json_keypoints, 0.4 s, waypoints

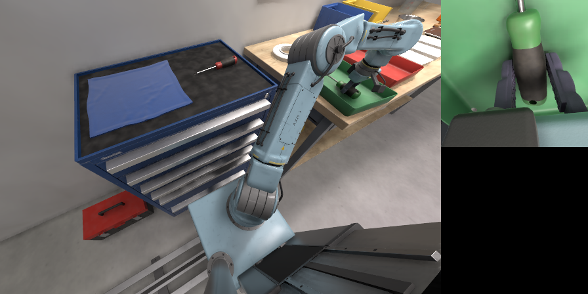R 235 -565 921, 11 -3 -99, -10 -99 2, 33. Base. Camera 2 152 1308, 48 -25 -84, -47 -88 0
{"arm": {"points": [222.1, -561.5, 1040.6, 237.7, -539.1, 920.8, 232.5, -591.4, 921.9]}, "base": [0.0, 0.0, 0.000]}

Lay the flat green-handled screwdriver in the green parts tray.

{"arm": {"points": [222.0, -561.6, 1040.6, 238.4, -531.6, 920.7, 231.7, -598.9, 922.0]}, "base": [0.2, -0.1, 0.000]}
